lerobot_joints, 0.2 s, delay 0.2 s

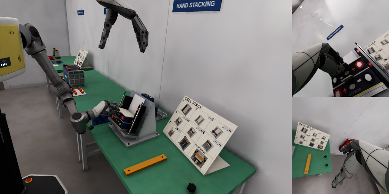R joints 90 72 -58 80 -98 81 -150, 696 -306 624, 0 0 -100, 100 0 0, 104, tips 9 -10 133, 25 112 135, 7 113 135, -11 113 131. L joints 23 9 -59 67 -77 -93 106, 629 111 189, 74 53 -41, -35 -21 -91, 0, tips 17 -42 134, 24 -58 135, 7 -58 135, -12 -52 132. Torso joints 883. Base. Camera 750 -855 682, 5 93 -38, 100 -3 7
{"right_j1.pos": 90.2, "right_j2.pos": 71.6, "right_j3.pos": -58.3, "right_j4.pos": 80.2, "right_j5.pos": -97.8, "right_j6.pos": 81.1, "right_j7.pos": -150.5, "right_grip.pos": 100, "right_thumb_x.pos": 8.8, "right_thumb_y.pos": -10.0, "right_thumb_z.pos": 133.1, "right_index_x.pos": 24.9, "right_index_y.pos": 112.2, "right_index_z.pos": 134.9, "right_middle_x.pos": 6.5, "right_middle_y.pos": 112.7, "right_middle_z.pos": 135.3, "right_ring_x.pos": -11.4, "right_ring_y.pos": 113.1, "right_ring_z.pos": 131.3, "left_j1.pos": 22.9, "left_j2.pos": 9.2, "left_j3.pos": -58.8, "left_j4.pos": 67.5, "left_j5.pos": -77.2, "left_j6.pos": -93.1, "left_j7.pos": 106.1, "left_grip.pos": 0, "left_thumb_x.pos": 17.1, "left_thumb_y.pos": -41.6, "left_thumb_z.pos": 134.0, "left_index_x.pos": 24.5, "left_index_y.pos": -57.7, "left_index_z.pos": 135.1, "left_middle_x.pos": 7.0, "left_middle_y.pos": -57.5, "left_middle_z.pos": 135.3, "left_ring_x.pos": -11.7, "left_ring_y.pos": -52.1, "left_ring_z.pos": 131.8, "t1.pos": 882.7, "forward.pos": 0.0, "left.pos": 0.0, "turn_left.pos": 0.0}

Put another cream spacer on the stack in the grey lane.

{"right_j1.pos": 90.2, "right_j2.pos": 71.6, "right_j3.pos": -58.3, "right_j4.pos": 80.2, "right_j5.pos": -97.8, "right_j6.pos": 81.1, "right_j7.pos": -150.5, "right_grip.pos": 100, "right_thumb_x.pos": 8.8, "right_thumb_y.pos": -9.9, "right_thumb_z.pos": 133.1, "right_index_x.pos": 24.9, "right_index_y.pos": 112.2, "right_index_z.pos": 134.9, "right_middle_x.pos": 6.5, "right_middle_y.pos": 112.7, "right_middle_z.pos": 135.4, "right_ring_x.pos": -11.4, "right_ring_y.pos": 113.0, "right_ring_z.pos": 131.4, "left_j1.pos": 22.9, "left_j2.pos": 9.1, "left_j3.pos": -58.7, "left_j4.pos": 67.5, "left_j5.pos": -77.2, "left_j6.pos": -93.1, "left_j7.pos": 106.1, "left_grip.pos": 12, "left_thumb_x.pos": 15.8, "left_thumb_y.pos": -34.2, "left_thumb_z.pos": 134.3, "left_index_x.pos": 24.3, "left_index_y.pos": -66.0, "left_index_z.pos": 135.2, "left_middle_x.pos": 6.9, "left_middle_y.pos": -66.8, "left_middle_z.pos": 135.4, "left_ring_x.pos": -11.7, "left_ring_y.pos": -61.7, "left_ring_z.pos": 131.7, "t1.pos": 882.7, "forward.pos": -0.1, "left.pos": -0.1, "turn_left.pos": 0.0}
